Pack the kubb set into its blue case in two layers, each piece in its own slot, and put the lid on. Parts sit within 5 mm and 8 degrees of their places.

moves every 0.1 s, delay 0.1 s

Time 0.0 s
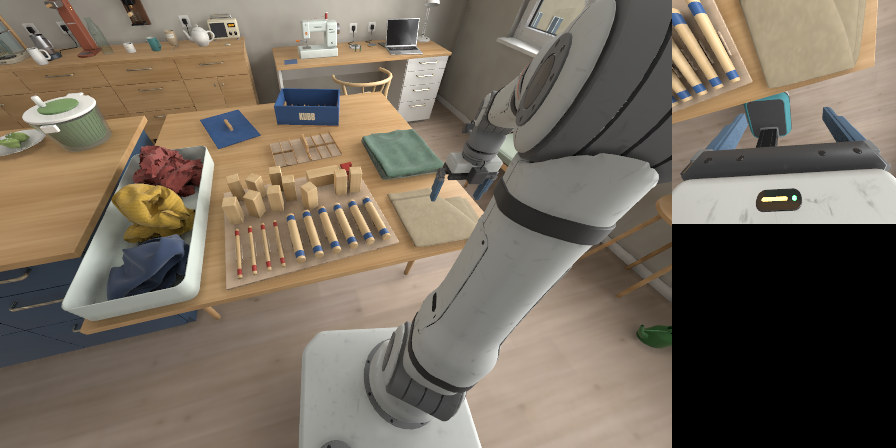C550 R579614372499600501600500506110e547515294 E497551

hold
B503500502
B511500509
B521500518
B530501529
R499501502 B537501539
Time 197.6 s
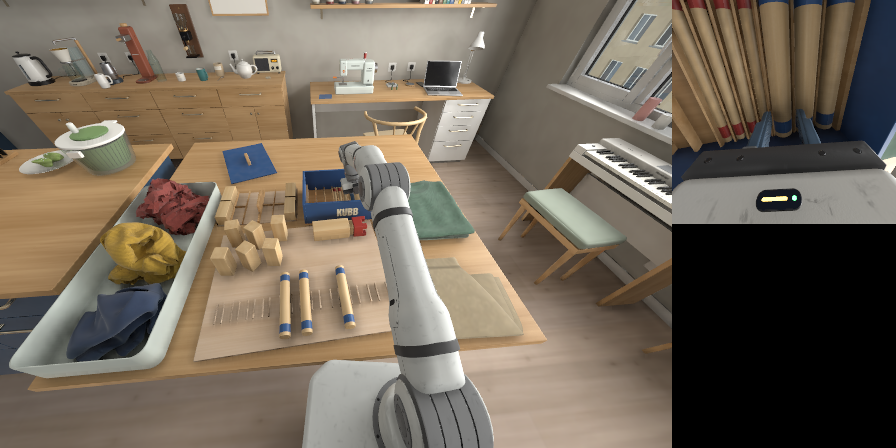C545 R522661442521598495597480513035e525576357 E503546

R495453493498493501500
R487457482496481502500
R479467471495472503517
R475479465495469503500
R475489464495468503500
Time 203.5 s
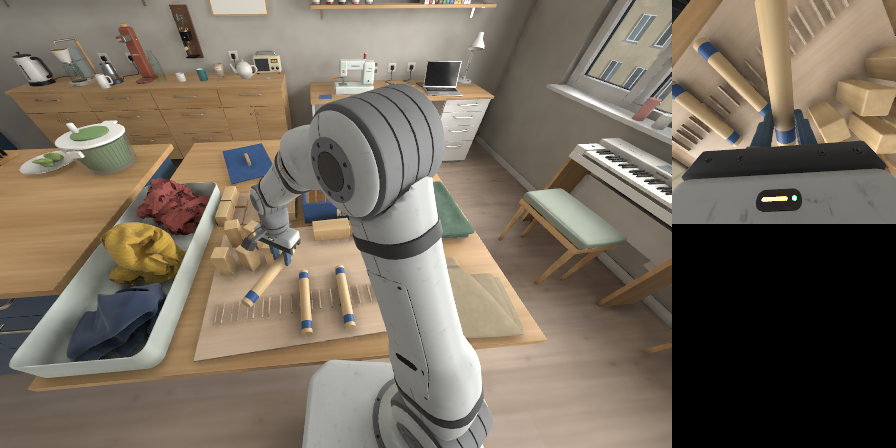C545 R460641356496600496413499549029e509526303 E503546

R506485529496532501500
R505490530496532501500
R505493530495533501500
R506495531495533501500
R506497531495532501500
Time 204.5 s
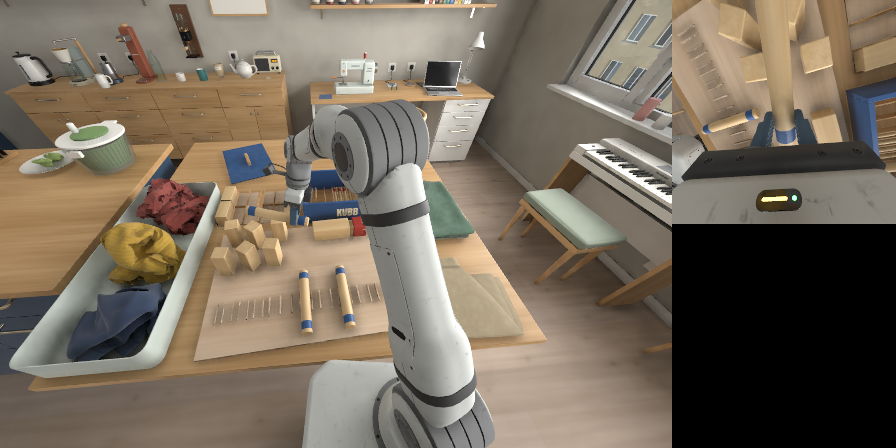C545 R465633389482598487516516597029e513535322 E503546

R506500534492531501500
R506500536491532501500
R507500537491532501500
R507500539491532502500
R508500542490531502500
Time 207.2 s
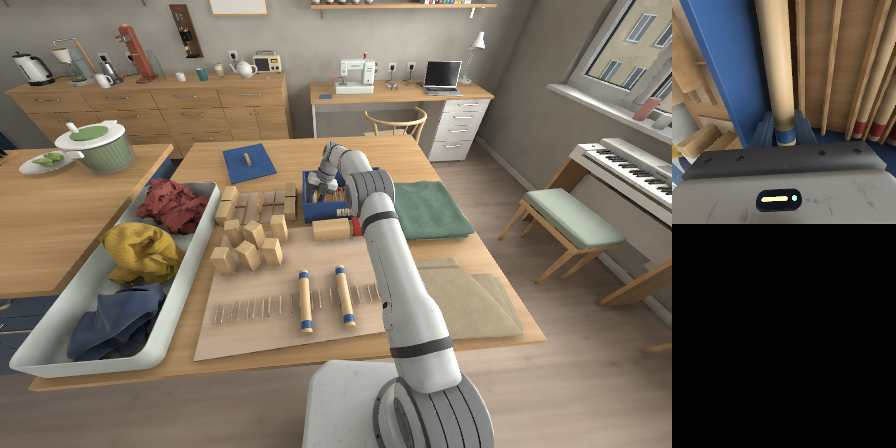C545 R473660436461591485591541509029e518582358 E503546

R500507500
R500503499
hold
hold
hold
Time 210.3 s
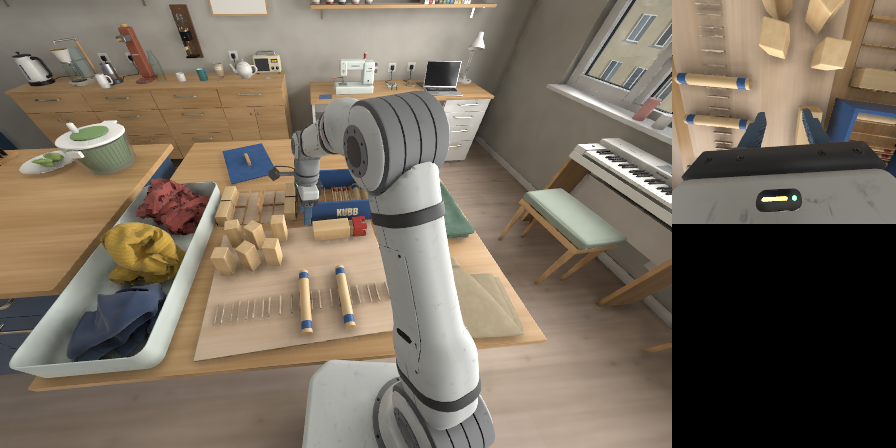C545 R474630386489599491462504592052e516530316 E503546

R500509472504468498500
R499511472504468499500
R499512471504468499500
R499514471503468499500
R499517471503468499500
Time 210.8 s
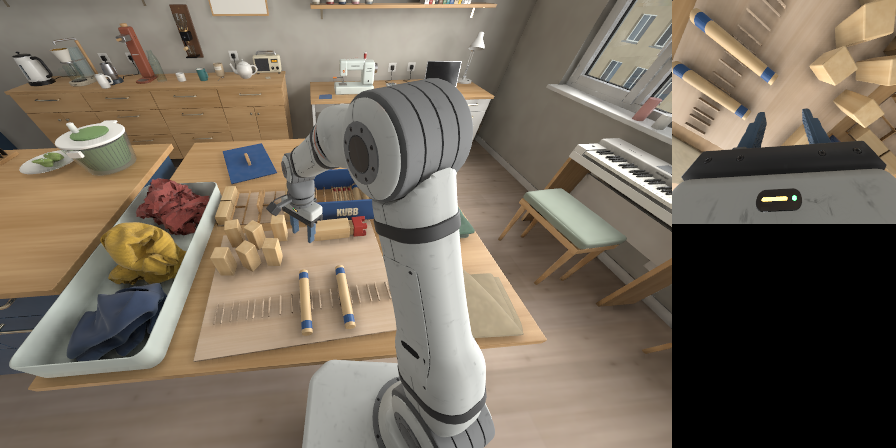C545 R474635370495600495416498555052e516525307 E503546

R499521472503468499500
R499523472503469498500
R499526473502471498500
R499524478501476499500
R500517485501484500500
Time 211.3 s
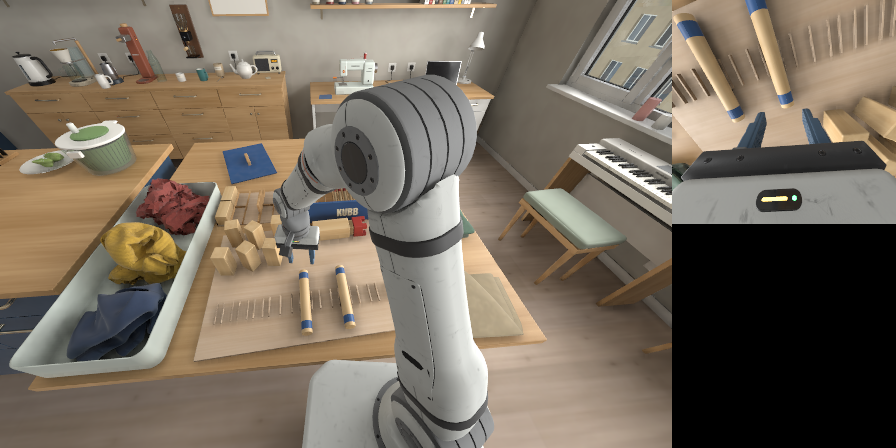C545 R473647356500600499400500500052e514524302 E503546

R501509492501492500500
R500504496500497500500
R499502499
hold
R500500500500500500500
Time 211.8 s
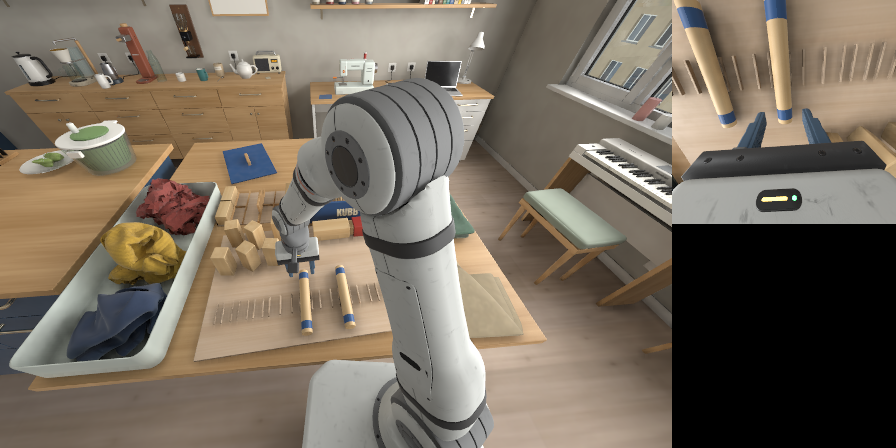C545 R473652351500600500401500484052e512525302 E503546

hold
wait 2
R501512500
R501525500
R500530500
R500527500
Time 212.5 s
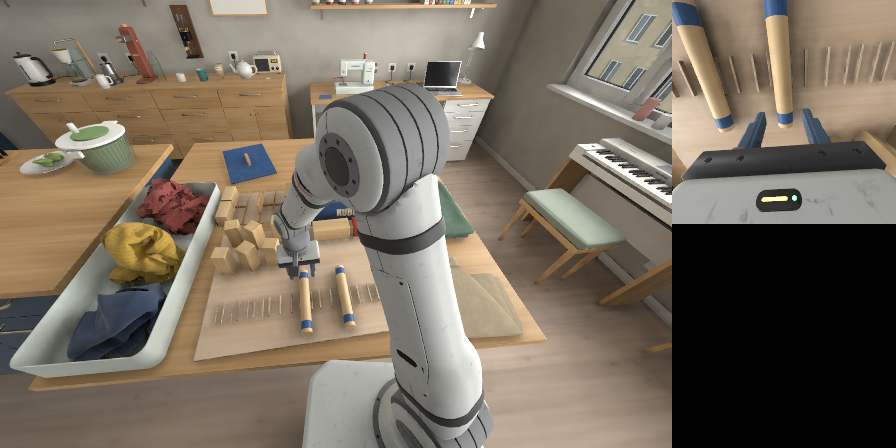C545 R473657351500600500401500484052e510527305 E503546

R500521499
R500517500500500500460
R500510500500500500460
R500504500500500500460
R500501500500500500460
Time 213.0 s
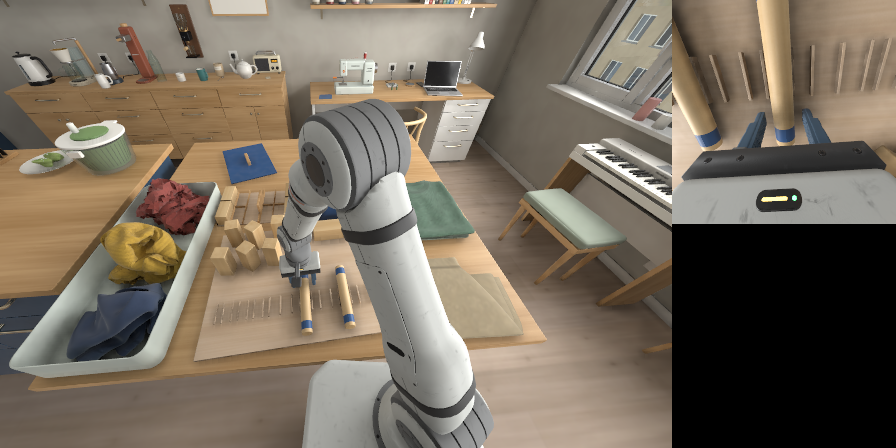C545 R473668351500600500401500484049e505532311 E503546

R500500500500500500460
hold
hold
hold
hold
R500483500500505500500
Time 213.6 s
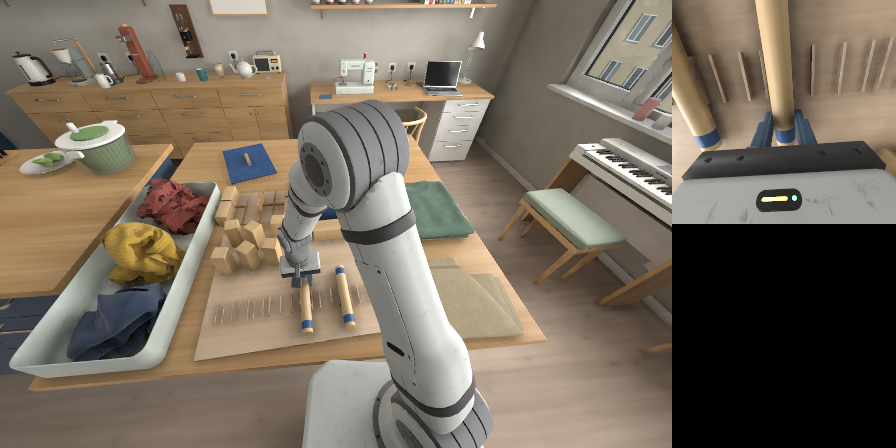C545 R473668351500600500401500484029e505532311 E503546

R500466501500512500500
R501457504499522501500
R502457509499530501500
R502461515499533500500
R502465518498533500500
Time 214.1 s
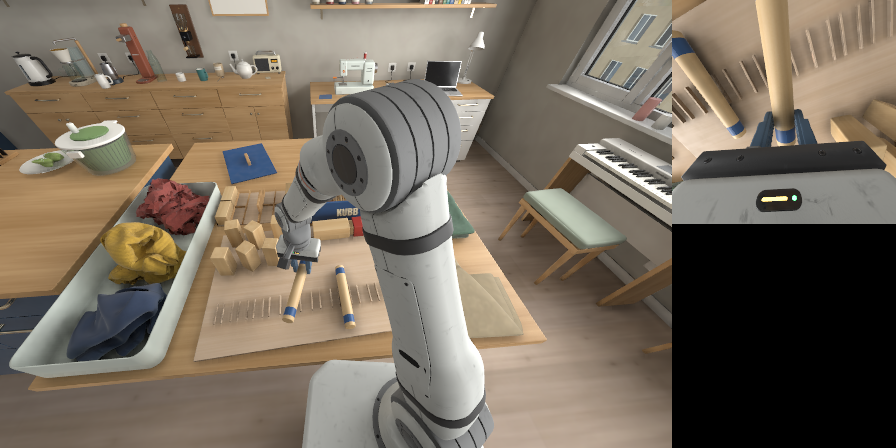C545 R474650354499600499402499520029e512525303 E503546

R502471523498533501500
R503477527498533501500
R503483528498533500500
R503487529498533500500
R504490530498533500500
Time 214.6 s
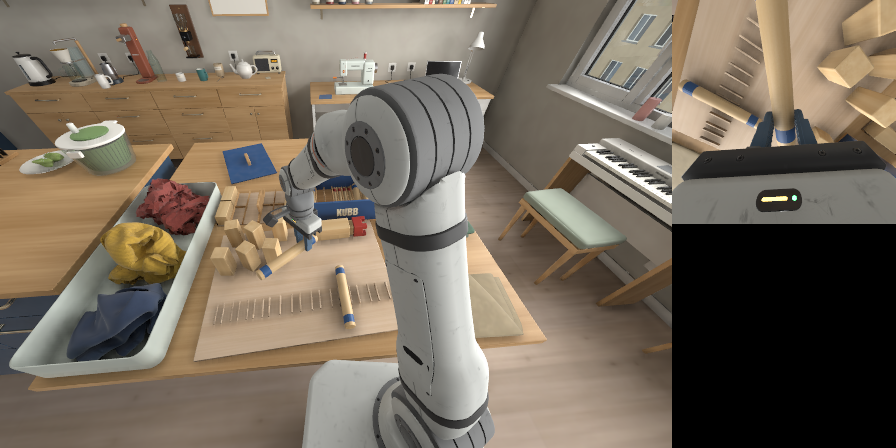C545 R475637367497600497432500573029e516524304 E503546

R504493531498533501500
R503496531497533501500
R503498531497533501500
R504499531497533500500
R504499531497533500500
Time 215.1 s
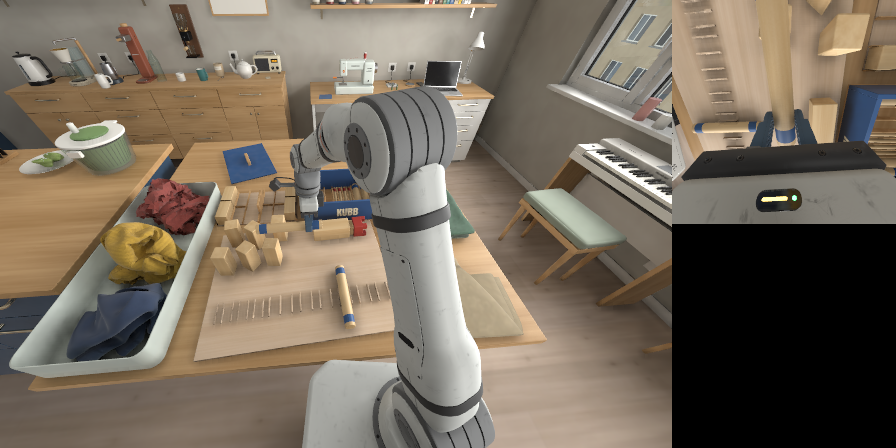C545 R476634384493600494487505599029e516529314 E503546

R504500531497533501500
R503500532497532501500
R503500533496532500500
R503500533496533500500
R504500534496533501500
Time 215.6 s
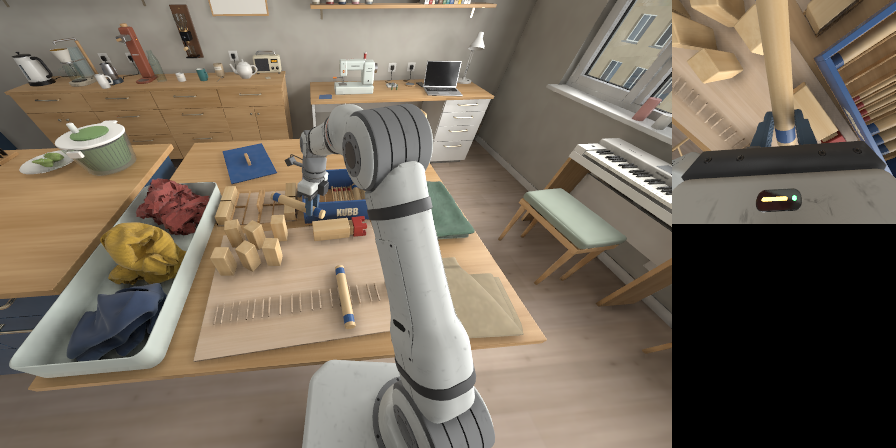C545 R478634401489599492547512588029e516537326 E503546

R505499535495533501500
R505500538495533501500
R504502540495533500500
R505503543495532500500
R504503544495530500500
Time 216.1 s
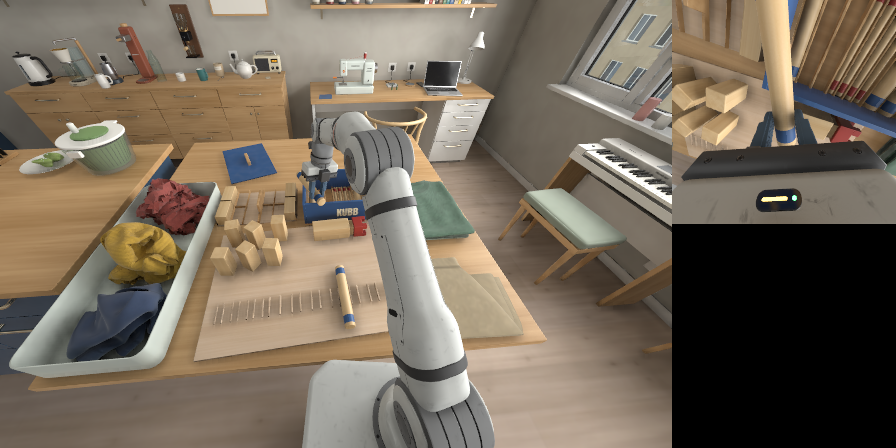C545 R480635422483598491588519543029e517551340 E503546

R504504538496524500500
R503504527497517500500
R502502515499510501500
R501501507
hold
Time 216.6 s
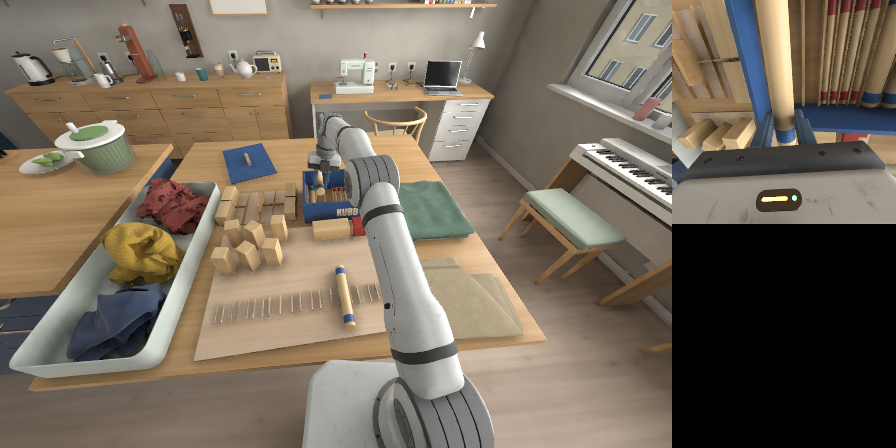C545 R481637436480597490597521510029e517570353 E503546

hold
hold
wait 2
R500510499
R500522499
R500533500
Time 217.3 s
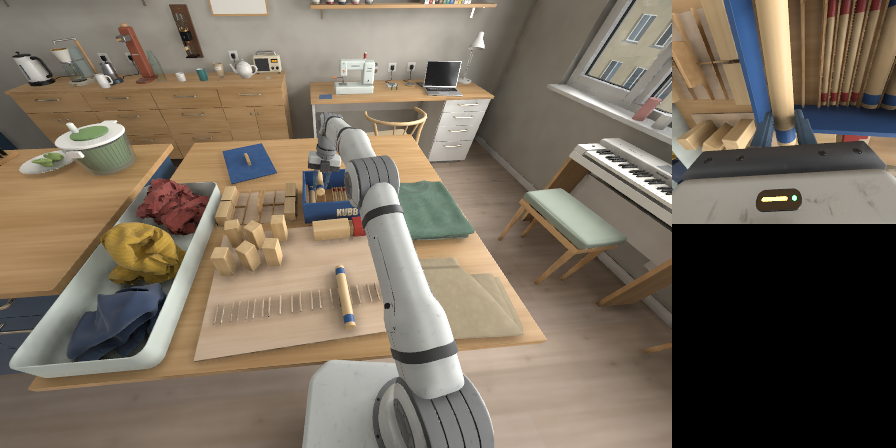C545 R481638437480598491597521510029e517571353 E503546

R500538500
R500537499
R500532500
R500526500500500500500
R500521500
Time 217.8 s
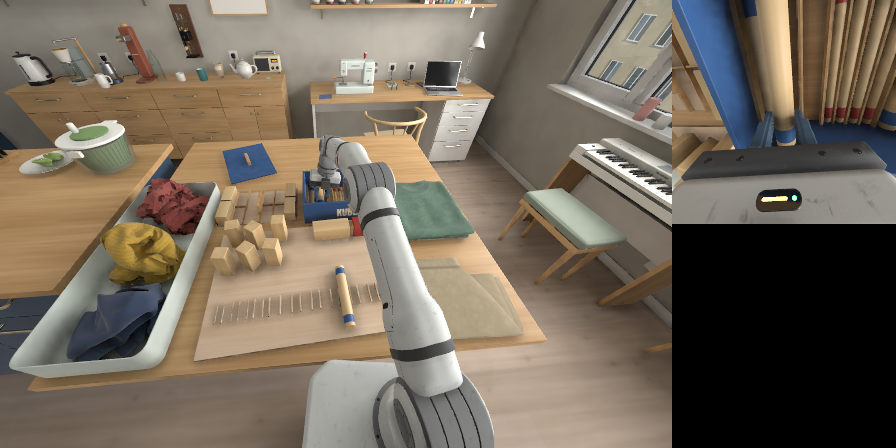C545 R481657437480597490597521510029e517576355 E503546

R500515500
R500511499
R500506500
R500502499
hold
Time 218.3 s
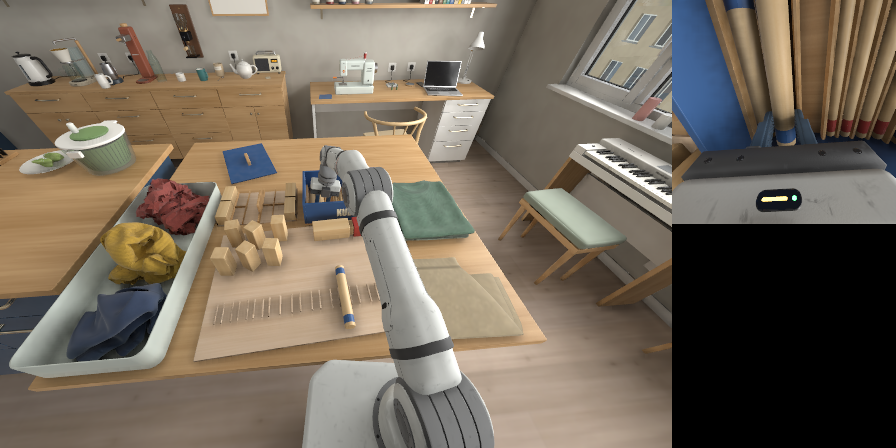C545 R481665437480598491597521510029e516580357 E503546

hold
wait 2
R500500500499500500515
R500500500499500500506
hold
hold
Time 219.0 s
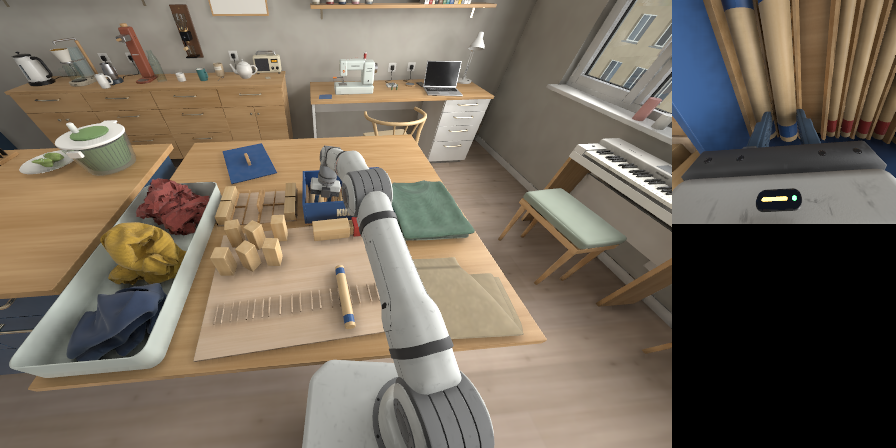C545 R481665437480597490597521509039e516580357 E503546

hold
hold
R500491500
R500475500
R500461497502494500500
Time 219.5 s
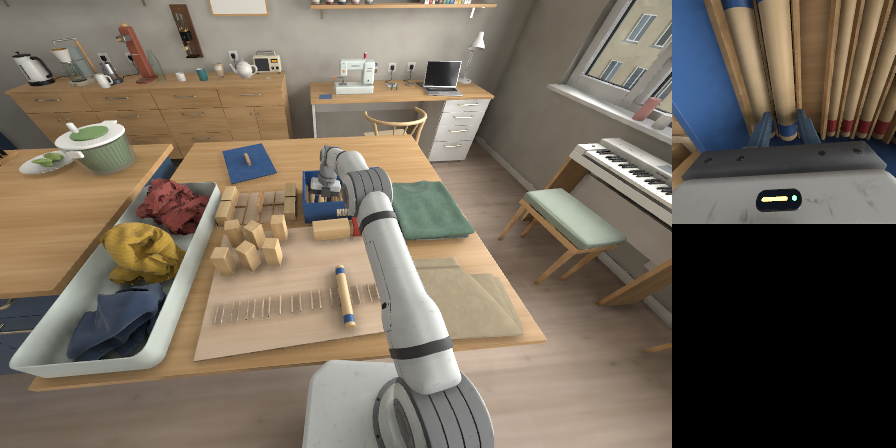C545 R481664437480597490597521510035e517580357 E503546

R502453493504485500500
R504456486505477500517
R506465478505471500500
R507475471506468500500
R508483468506467500500
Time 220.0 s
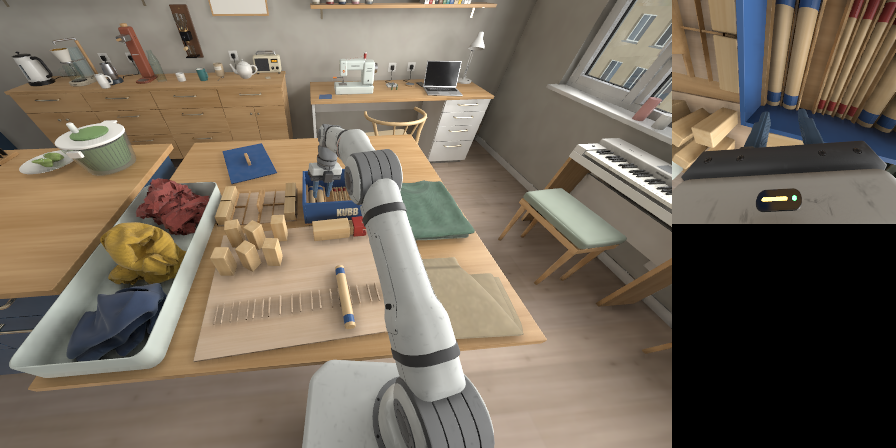C545 R483643431482598491589520541044e518564349 E503546

R508488467505467500500
R508492468505468500500
R507495469505468500500
R507496470505467499500
R507498471504467499500
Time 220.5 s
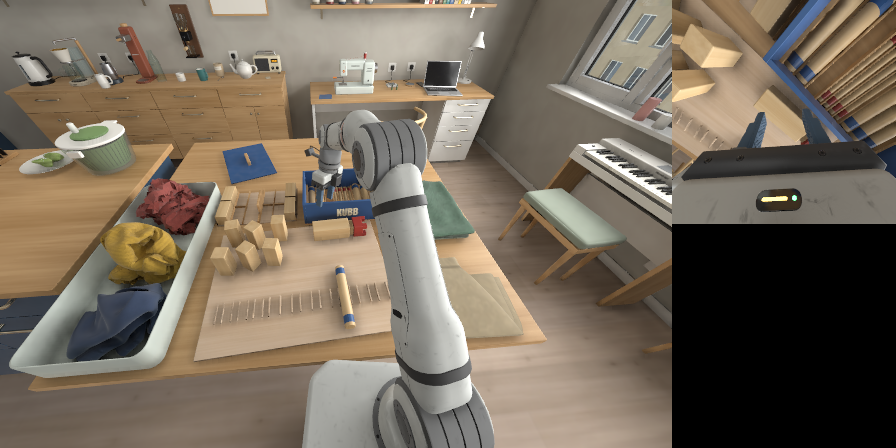C545 R487637414487599493550512586052e520545336 E503546

R507499471504467499500
R508499471504467499500
R507499472503467499500
R507500472503467499500
R507501472503467500500
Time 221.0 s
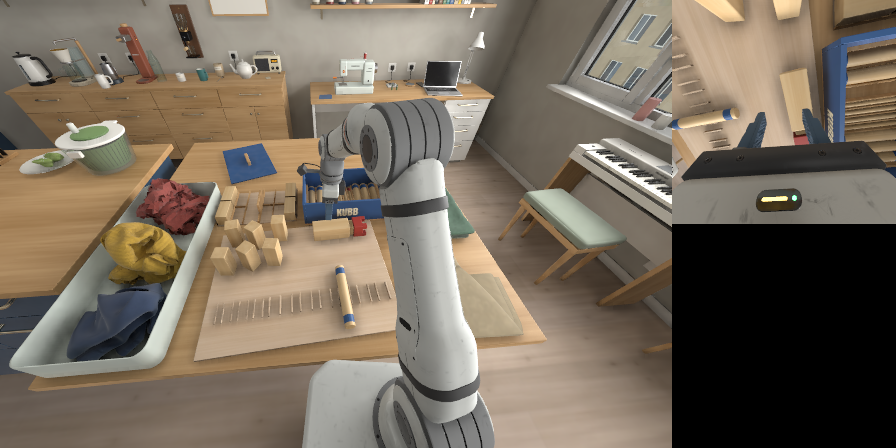C545 R492636399492600495491504599052e522534324 E503546

R507501472503468500500
R507502472502468499500
R507504472502467499500
R507504471502467499500
R507505471502467499500
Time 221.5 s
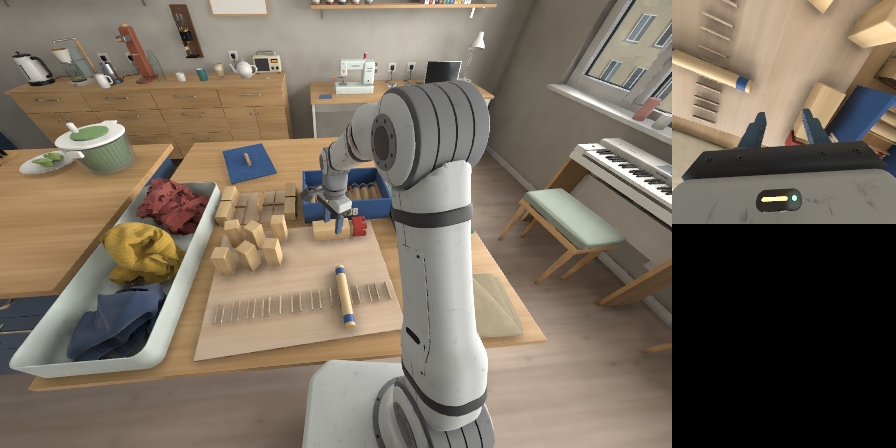C545 R496638384495600497435499576052e524527313 E503546

R507507470502467499500
R507511470501467499500
R507513469501467499500
R507516468501468499500
R507519469501469499500
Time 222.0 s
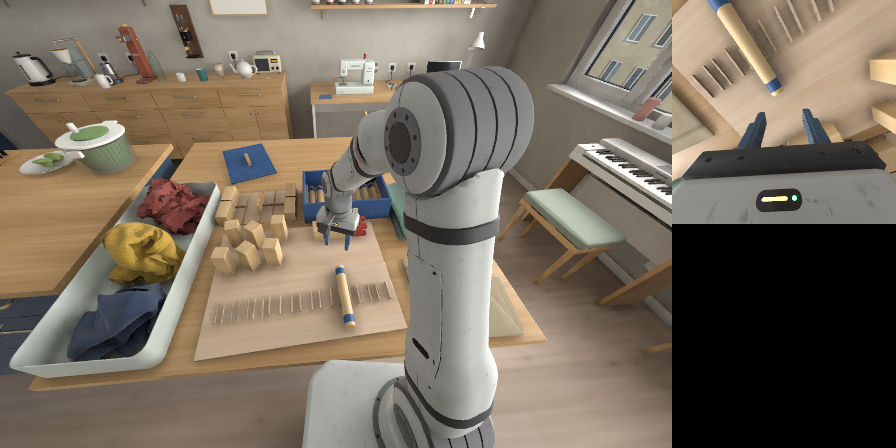C545 R500643368498600499403499524052e526522304 E503546

R506519474501474499500
R504516482500482500500
R503510490500490500500
R502505496
R500501499500499500500
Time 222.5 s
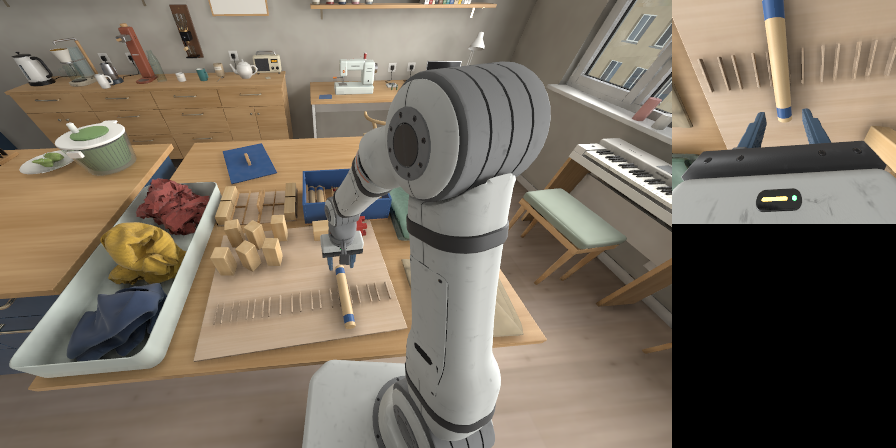C545 R503652357500600500401500484052e526521302 E503546

hold
R500500500
hold
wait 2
R500512500
R500525500500501500500
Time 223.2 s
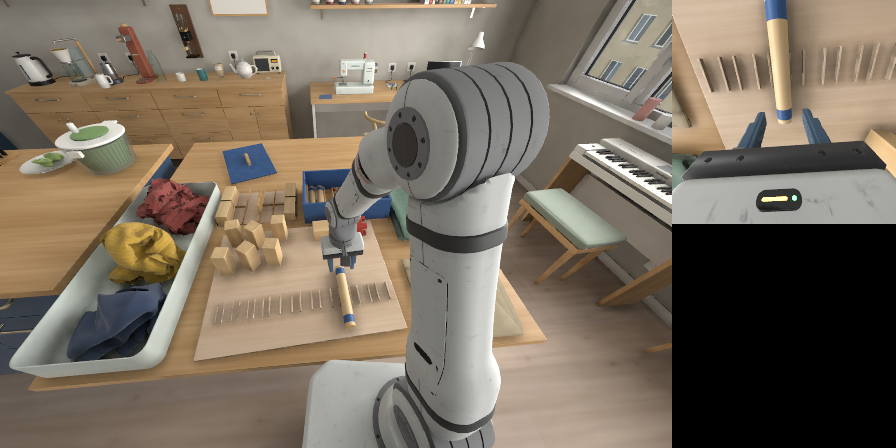C545 R503652356500600500401500483052e526521302 E503546

R501530500
R501527500
R500522499
R500517500500500500460
R500510500500500500460
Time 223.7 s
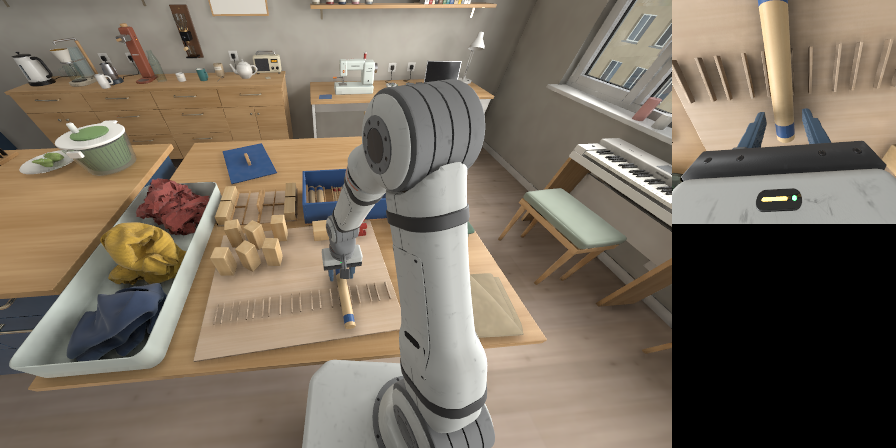C545 R503666356500600500401500484052e521527312 E503546

R500504500500500500460
R500501499500500500460
R500500500500500500460
hold
hold
